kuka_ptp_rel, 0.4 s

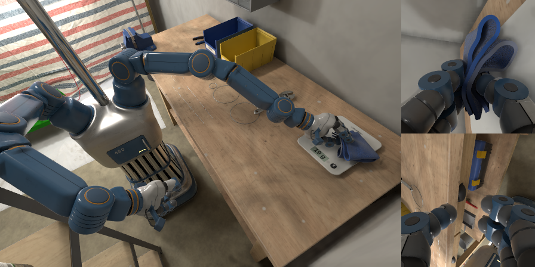R joints -7 62 19 60 4 58 98, 582 116 105, -8 64 -76, 9 -76 -65, 25, tips 0 -25 116, 15 23 117, -15 23 118. L joints 48 68 33 41 33 -17 -60, 686 680 68, 74 59 -32, -6 -41 -91, 1, tips 0 14 117, 16 -10 121, -16 -9 120. Torso joints 161. Camera 825 170 642, -58 18 -80, 47 87 -14

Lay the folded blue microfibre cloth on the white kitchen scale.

R: PTP_REL {A1 -0.03, A2 0.06, A3 -0.01, A4 -0.18, A5 0.00, A6 0.13, A7 0.03}
R: GRIP(25.8)
L: PTP_REL {A1 -4.08, A2 -6.86, A3 -16.01, A4 5.71, A5 30.57, A6 3.89, A7 -19.27}
L: GRIP(0.0)
